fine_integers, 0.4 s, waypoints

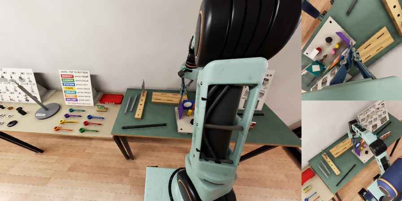R 502 -37 192, 0 1 -100, 50 86 0, 3. Base. Camera 1 140 617, 70 4 -72, 6 -100 0
50164,-3731,19168,-8166,-30325,-83,333,0,0,0

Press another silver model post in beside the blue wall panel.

50010,-3733,18486,-7952,-30343,-60,0,4,-3,-1
